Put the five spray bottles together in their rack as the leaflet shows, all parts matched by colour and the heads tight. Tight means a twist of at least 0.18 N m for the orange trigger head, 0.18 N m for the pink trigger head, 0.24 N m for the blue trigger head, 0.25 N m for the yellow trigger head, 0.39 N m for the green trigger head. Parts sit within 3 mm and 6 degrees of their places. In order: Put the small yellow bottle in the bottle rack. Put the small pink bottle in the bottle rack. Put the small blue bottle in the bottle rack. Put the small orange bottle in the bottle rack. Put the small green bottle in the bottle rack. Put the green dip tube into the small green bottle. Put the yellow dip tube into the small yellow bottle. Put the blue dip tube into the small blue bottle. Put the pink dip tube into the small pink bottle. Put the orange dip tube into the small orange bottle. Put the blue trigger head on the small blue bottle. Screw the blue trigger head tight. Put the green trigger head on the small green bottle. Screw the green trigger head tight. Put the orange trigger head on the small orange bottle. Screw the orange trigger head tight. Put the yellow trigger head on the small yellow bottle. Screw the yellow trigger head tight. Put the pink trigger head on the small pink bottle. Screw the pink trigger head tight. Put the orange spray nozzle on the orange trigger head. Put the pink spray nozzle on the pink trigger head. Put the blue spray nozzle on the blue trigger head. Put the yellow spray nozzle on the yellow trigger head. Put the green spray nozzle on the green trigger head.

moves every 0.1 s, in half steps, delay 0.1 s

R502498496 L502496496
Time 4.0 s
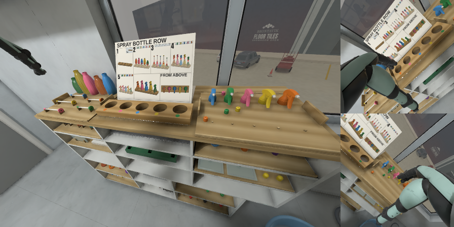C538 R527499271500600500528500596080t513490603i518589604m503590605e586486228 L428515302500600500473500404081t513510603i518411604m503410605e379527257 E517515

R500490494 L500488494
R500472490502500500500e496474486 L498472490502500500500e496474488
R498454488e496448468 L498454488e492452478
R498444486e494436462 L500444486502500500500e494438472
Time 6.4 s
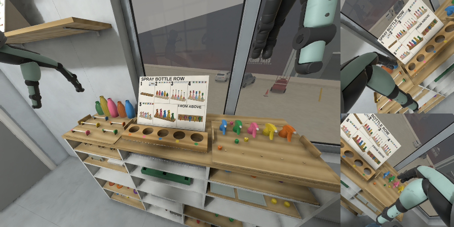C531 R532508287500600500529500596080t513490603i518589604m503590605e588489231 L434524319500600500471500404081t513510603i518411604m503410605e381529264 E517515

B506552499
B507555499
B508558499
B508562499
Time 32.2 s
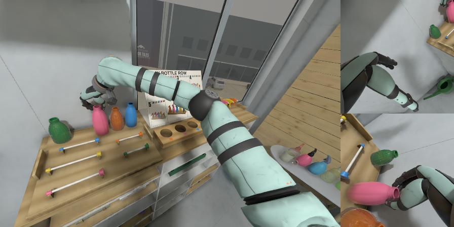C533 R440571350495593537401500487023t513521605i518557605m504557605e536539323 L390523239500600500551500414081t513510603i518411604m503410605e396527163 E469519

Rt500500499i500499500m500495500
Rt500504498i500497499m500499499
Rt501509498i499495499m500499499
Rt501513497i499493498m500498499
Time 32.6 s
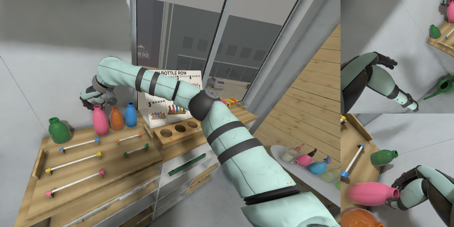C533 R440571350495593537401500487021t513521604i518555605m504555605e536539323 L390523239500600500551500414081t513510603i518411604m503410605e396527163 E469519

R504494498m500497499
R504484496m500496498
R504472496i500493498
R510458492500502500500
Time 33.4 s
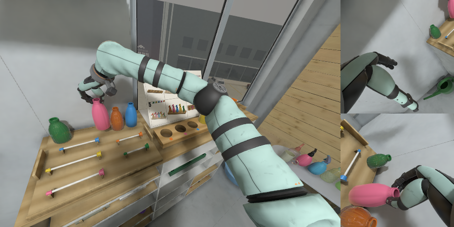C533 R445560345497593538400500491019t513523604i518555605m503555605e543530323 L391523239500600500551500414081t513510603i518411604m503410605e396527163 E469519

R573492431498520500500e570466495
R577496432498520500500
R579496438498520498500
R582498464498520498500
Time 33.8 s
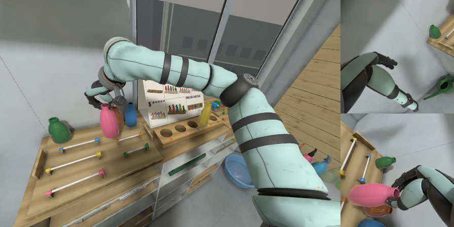C533 R461559332501593538400499505019t513523604i518555605m503555605e559523322 L390523239500600500551500414081t513510603i518411604m503410605e395527163 E469519

R586496494498520498500
R591496522498520498500
R594498540498520498500
R594498548500522498500
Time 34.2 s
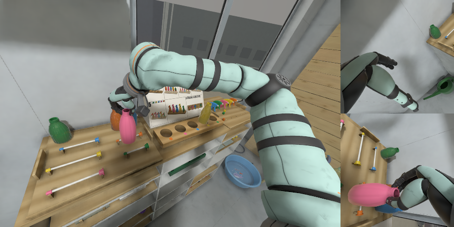C533 R480558333507593537402499520019t513523604i518555605m503555605e576523319 L390523239500600500551500414081t513510603i518411604m503410605e395527163 E469519

R594496552500522498500
R592496550500520498500
R592496550500520498500
R592496550500520500500
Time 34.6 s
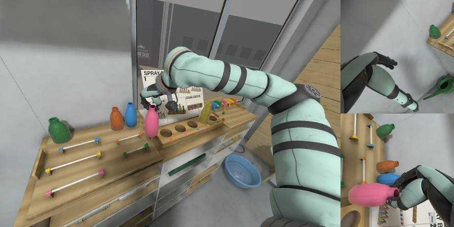C533 R498558344512593535406500534019t513523604i518555605m503555605e588525316 L390523239500600500551500414081t513510603i518411604m503410605e395527163 E469519

R592496550500520500500
R592494550500522498500
R588496548500520498500
R576502543500516500500
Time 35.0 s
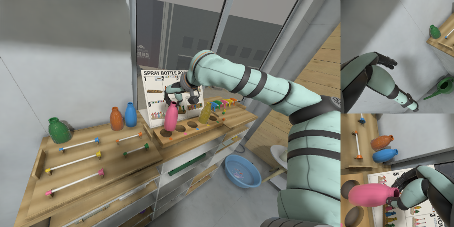C533 R520558358518593532413500550019t513523604i518555605m503555605e602529308 L390523239500600500551500414081t513510603i518411604m503410605e395527163 E469519

R562506533500514500500
R539508520502510498500
R518508509
R506504502
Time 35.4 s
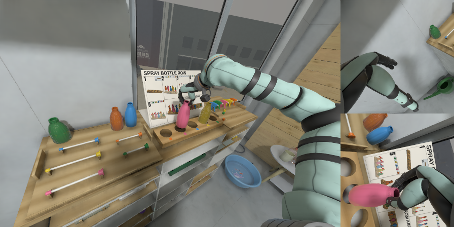C533 R531560365521593531418500557019t513523604i518555605m503555605e606530306 L390523239500600500551500414081t513510603i518411604m503410605e395527163 E469519

hold
hold
hold
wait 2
R498498496
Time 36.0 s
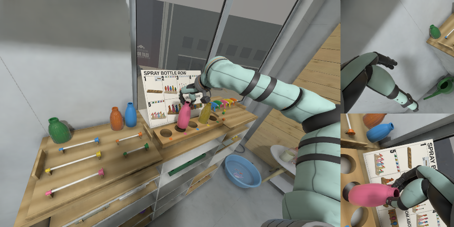C533 R531561366521593531418500557019t513523604i518555605m503555605e606530305 L390523239500600500551500414081t513510603i518411604m503410605e395527163 E469519

hold
hold
R502496498
hold
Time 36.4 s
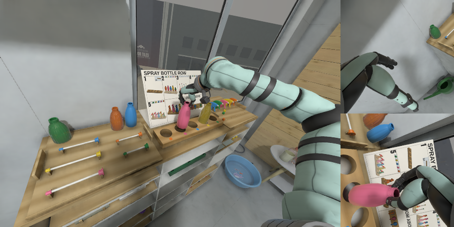C533 R531561365522593531418500557019t513523604i518555605m503555605e606530306 L390523239500600500551500414081t513510603i518411604m503410605e395527163 E469519

Rt500511497i500493498m500497499
R500502498498502502500
R500508498494502504500
R500518498494500504500
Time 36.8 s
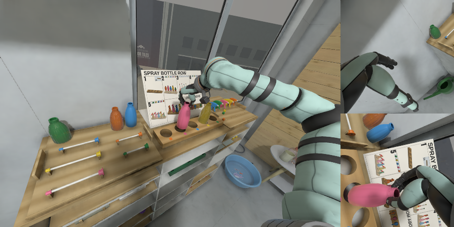C533 R531562365520594529418500558019t512523604i518554605m503555605e606530306 L390523239500600500551500414081t513510603i518411604m503410605e395527163 E469519

R500528496494500504500
R500532496496500504500
R500532498
R504530500
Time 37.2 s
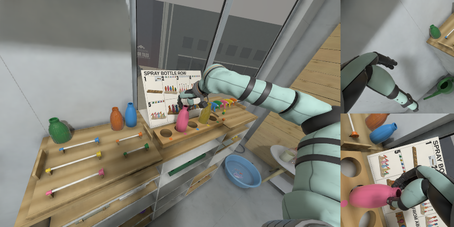C533 R530567365518595526418499558019t511524604i518555605m503556605e607531306 L390523239500600500551500414081t513510603i518411604m503410605e395527163 E469519

R506530502
hold
hold
hold
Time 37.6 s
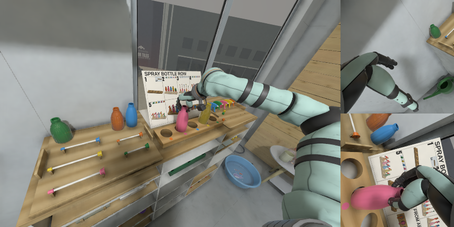C533 R530569366517595527418499558021t509525603i519557605m503559605e607532307 L390524239500600500551500414081t513510603i518411604m503410605e396527164 E469519

R512514503
R512506503
R510494506
R508482504e496488498
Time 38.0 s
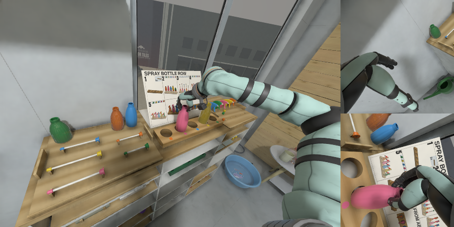C533 R530568365518595526418499558020t510524604i519556605m503558605e607532307 L390523239500600500551500414081t513510603i518411604m503410605e396527163 E469519

R506476500e496488498
R504474496
hold
hold
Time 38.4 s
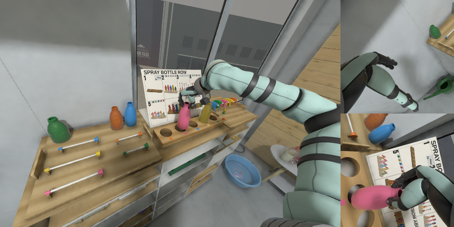C533 R531563365518595526418500558020t511523604i519555605m503557605e607530305 L391522238500600500551500414081t513510603i518411604m503410605e395527163 E469519

Rt501512497i499494498
R500498500
hold
hold
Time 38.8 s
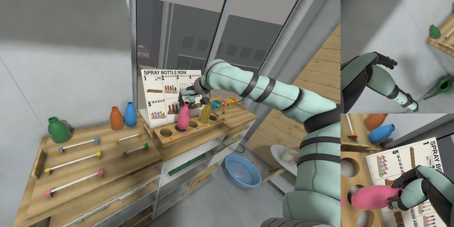C533 R531563365518595526418500558020t511523604i518555605m503557605e606530305 L390522239500600500551500414081t513510603i518411604m503410605e395527163 E469519

R496498496
R492500494
R490506492
R492514492
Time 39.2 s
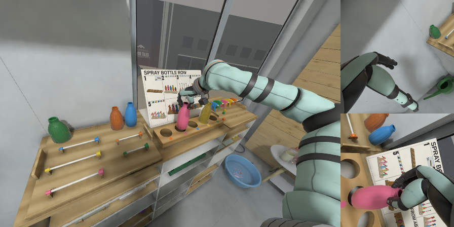C533 R529564364518595526418500558020t511523604i518555605m503557605e606530306 L390522239500600500551500414081t513510603i518411604m503410605e395527163 E469519

R498518496500500502500
R504522498500500506500t500512497
R510524500498500508500
R512522499498500508500
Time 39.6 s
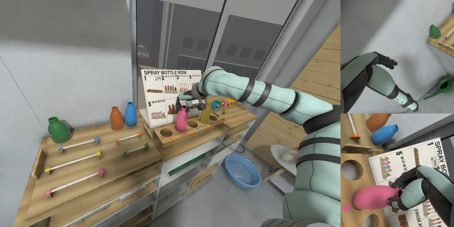C533 R530570364515596525418497558020t510524604i518555605m503557605e607531305 L390522239500600500551500414081t513510603i518411604m503410605e395527163 E469519

R508516500
R504510498500500504500
R502504498
hold
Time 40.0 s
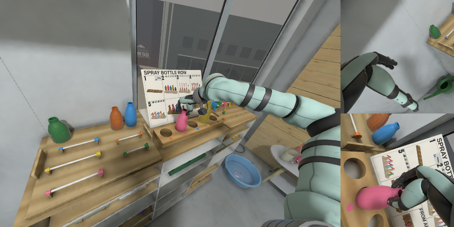C533 R530573364512596525419495558020t510524604i518555605m503557605e609532304 L390522239500600500551500414081t513510603i518411604m503410605e395527163 E469519

hold
Rt500509498i500496499m500496499
Rt500503500i500499500m500499500
Rt500499500i500501500m500501500
Ri500501500m500501500
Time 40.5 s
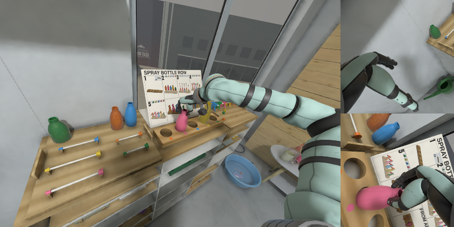C533 R530573364512596525419495558021t510523604i519555605m503558606e609532304 L390522239500600500551500414081t513510603i518411604m503410605e395527163 E469519

Rt500498500i500502500m500502500
Rt500498500i500503500m500502500
Rt501494500i500506500m500505500
Rt502495500
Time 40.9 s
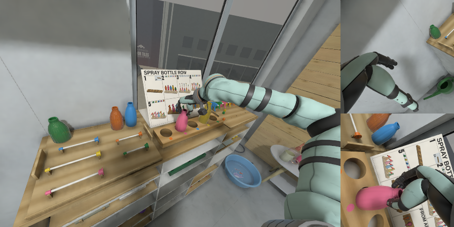C533 R530573364512596525419495558026t509521604i519558605m503560606e609532304 L390522239500600500551500414081t513510603i518411604m503410605e395527163 E469519

Rt502496500i499504500m501502499
Rt502498500
Rt501498500i499502500m500501500
R502488498t501497500i500503500m500503500
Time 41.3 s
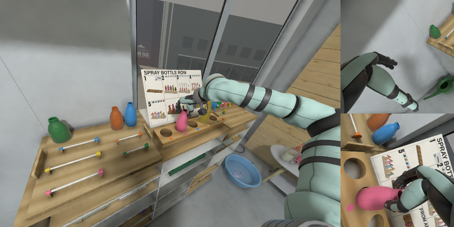C533 R530573364512596525419495558035t512516604i518563605m503563605e609532304 L390522239500600500551500414081t513510603i518411604m503410605e395527163 E469519

R500478498
R492468498500496498500
R480462499500492498500
R454468502502484498500
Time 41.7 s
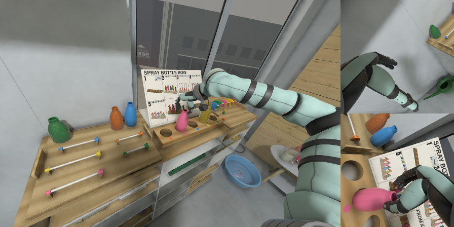C533 R528567364512596525417496555040t512513604i518565605m503566605e607531305 L390522239500600500551500414081t513510603i518411604m503410605e395527163 E469519

R428480505504476498500
R408490506504470498500
R398496507504464498500
R396498507506462498500
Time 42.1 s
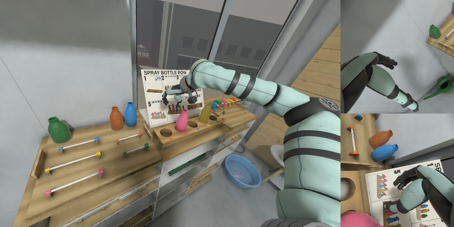C533 R512565365509595529408497539040t512513604i518565605m503566605e598530312 L390523239500600500551500414081t513510603i518411604m503410605e395527163 E469519

R394498505506464498500e418498544
R394500505506464498500e412500540
R396498505506464498500e408512538
R400498507506464498500
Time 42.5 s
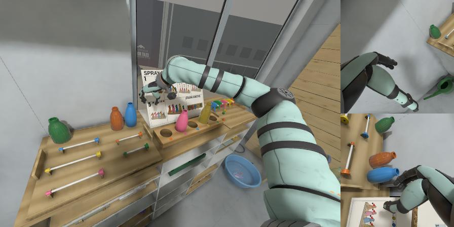C533 R488565366502594534401499511040t512513604i518565605m503566605e580530321 L390523239500600500551500414081t513510603i518411604m503410605e395527163 E469519

R408498506506466498500
R430500505504476500500
R456498502504484500500
R482496499
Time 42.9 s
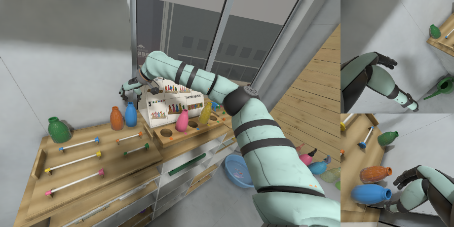C533 R468565366496593537401501488040t512513604i518565605m503566605e559534325 L391523238500600500551500414081t513510603i518411604m503410605e396527162 E469519

R498496498
hold
hold
hold
hold
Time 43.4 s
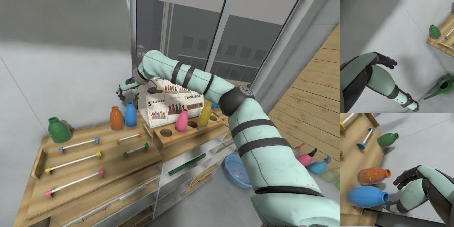C533 R468565366496593537401501487040t512513604i518565605m503566605e558534325 L391523238500600500551500414081t513510603i518411604m503410605e396527162 E469519

hold
R504496500
hold
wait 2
R502508502
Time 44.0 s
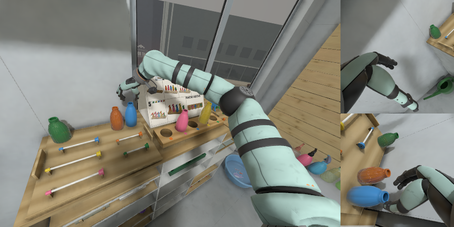C533 R468565366496593537401501487040t512513604i518565605m503566605e558534325 L391523238500600500551500414081t513510603i518411604m503410605e396527162 E469519

R502518506t500502500i500498500m500498500
R502528510t500505500m500499500
R501534512498500502500t500501500m500498500
R500526510
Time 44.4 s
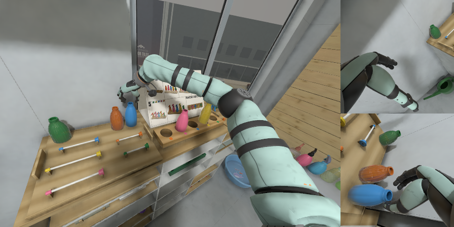C533 R468570368496593537401500488036t513516604i518564605m503565605e558538326 L391523238500600500551500414081t513510603i518411604m503410605e396527163 E469519

R502516506t500499500
R502506502
R502500498
hold
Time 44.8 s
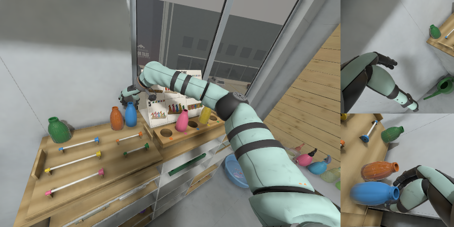C533 R467574370495593537401500487036t512515604i518564605m503564605e558539326 L391523238500600500551500414081t513510603i518411604m503410605e396527162 E469519

Rt500503500i500497500m500497500
Rt500505500i500495500m500495500
hold
Rt500504500i500495500m500495500
Rt500504500i500495500m500495500
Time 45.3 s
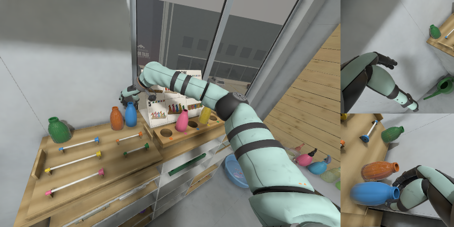C533 R467574370495593537401500487027t513519604i518559605m503559605e558539326 L391523238500600500551500414081t513510603i518411604m503410605e396527162 E469519

Rt500504500i500495500m500495500
Rt500504500i500495500m500495500
Rt500499500i500501500m500495500
Rt500504499i500498499m500500499
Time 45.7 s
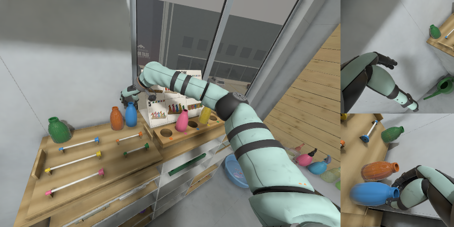C533 R467574370495593537401500487021t512521605i518555606m503554606e558539327 L391523238500600500551500414081t513510603i518411604m503410605e396527163 E469519

Rt501509498i500495499m500500499
R504496498t501510498i500495499
R504486498i499494499m500497499
R504472496
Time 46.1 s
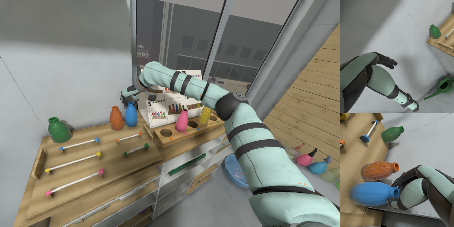C533 R468573370495593537401500487020t513522604i518555606m503555605e558539326 L391523238500600500551500414081t513510603i518411604m503410605e396527162 E469519

R506452494
R510434492500504500500i500494498e494466492
R516420493500508500500e497458488
R522408495502512500500e499456488
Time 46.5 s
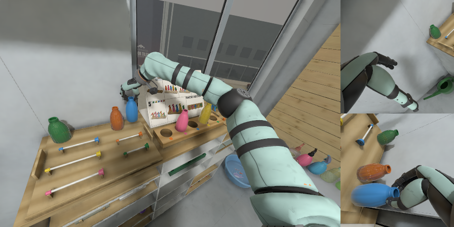C533 R468565369496593537401500489020t513522605i517555606m503554605e558534325 L391523238500600500551500414081t513510603i518411604m503410605e396527162 E469519

R528404499500518500500e499458484
R534402500500520500500e499454482
R542408500500520500500
R552422500500522500500
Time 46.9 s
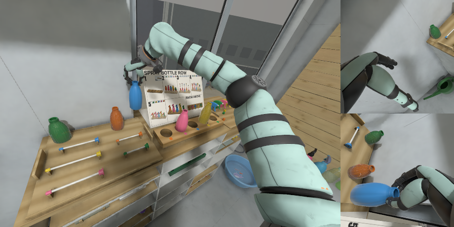C533 R475542369501593537400500503020t513522605i518555605m503554605e560522321 L390523239500600500551500414081t513510603i518411604m503410605e396527162 E469519

R570448501500522500500
R588472504500522500500
R600486505500522498500
R604494503500520498500t500510497i500493498
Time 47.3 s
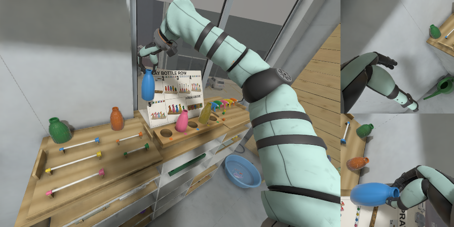C533 R492532371507593536402499520020t513522605i518555605m503554605e573519318 L390523239500600500551500414081t513510603i518411604m503410605e395527163 E469519

R606498503500520500500t500511497m500497499
R606498503500522500500i499492498
R604498503500522498500
R604498503500522498500e555506472
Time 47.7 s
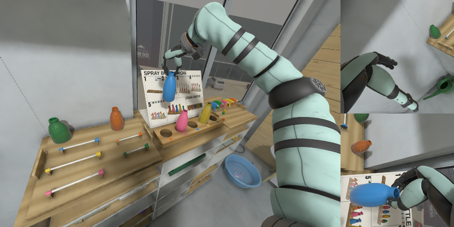C533 R515532373513593535406499535019t512523604i518555605m503554605e589521313 L390523239500600500551500414081t513510603i518411604m503410605e395527163 E469519

R600502504498520500500e551508472
R594510504498520500500e547514474
R580532502500522498500
R562556501500522498500
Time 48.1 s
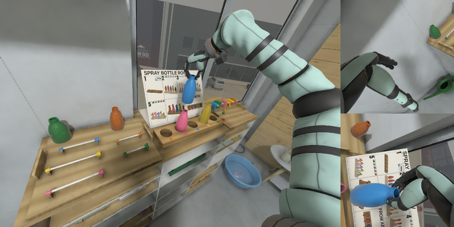C533 R537535376518593532413499550019t512523604i517555605m503554605e601524307 L390523239500600500551500414081t513510603i518411604m503410605e395527163 E469519

R546576502500522500500
R536588500500522500500
R530586499500518500500
R524574499500514500500
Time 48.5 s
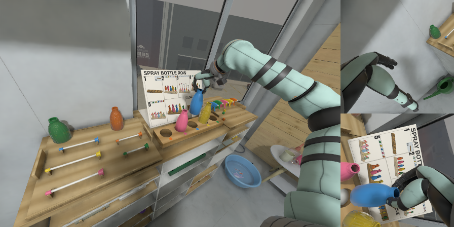C533 R546550377523593530422499562019t512523604i517555605m503554605e608529303 L390523239500600500551500414081t513510603i518411604m503410605e395527163 E469519

R514552497498508500500
R506530498498504500500
R502510498
hold
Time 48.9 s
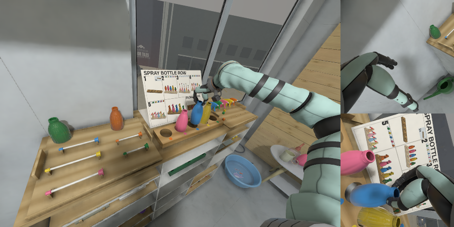C533 R549564377525593527427500568019t512523604i517555605m503554605e611531301 L390523239500600500551500414081t513510603i518411604m503410605e395527163 E469519

hold
R502496498
R500498498
R496500496
R494504496
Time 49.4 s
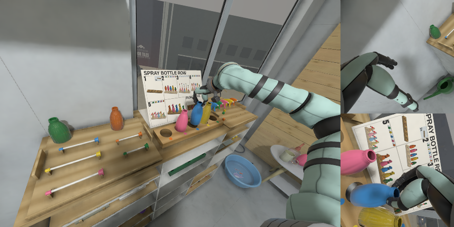C533 R549564377525593527427500568019t512523604i517555605m503554605e611531301 L390523239500600500551500414081t513510603i518411604m503410605e395527163 E469519

R492510494
R492516494
R496520496500500502500
R502522498500500504500
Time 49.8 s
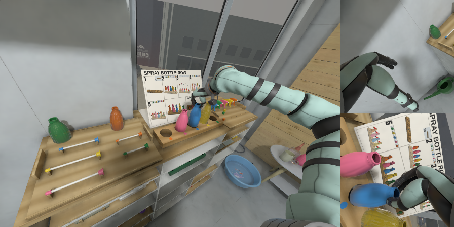C533 R547568376525593527427500568019t512523604i517555605m503554605e611532302 L390523239500600500551500414081t513510603i518411604m503410605e395527163 E469519

R508522502498500506500
R510522502496500508500
R508518502
R506512500500500502500
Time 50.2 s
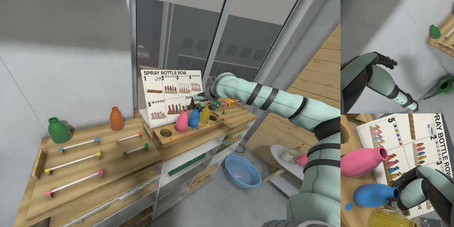C533 R549574377521595525427498568019t512523604i517555605m503554605e612533301 L390523239500600500551500414081t513510603i518411604m503410605e395527163 E469519

R502504498500500502500
hold
hold
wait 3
R500496496
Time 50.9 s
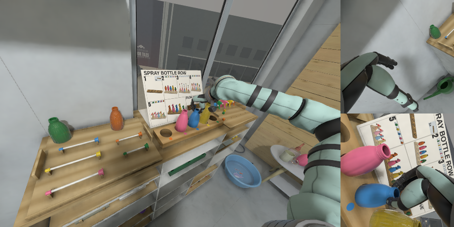C533 R549575377520595525427497568019t512523604i517555605m503554605e612533300 L390523239500600500551500414081t513510603i518411604m503410605e395527163 E469519

hold
R500496498
hold
hold
